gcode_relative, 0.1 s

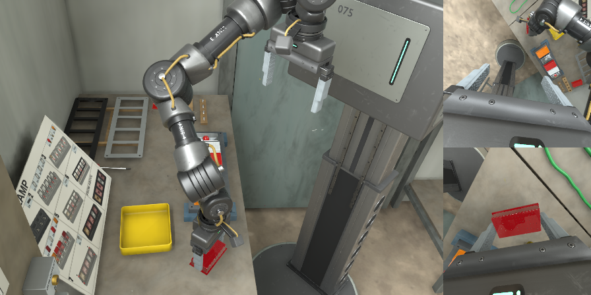R 450 -102 69, 1 0 -100, 97 23 1, 90. L 314 -39 541, 0 0 -100, 0 -100 0, 110. Base. Camera 890 315 967, -55 -51 -66, -71 70 6

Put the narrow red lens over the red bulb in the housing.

T1 G91 G1 X-4.0 Y-3.8 Z8.0 A0.0 B-0.2 C-0.8 S82.5
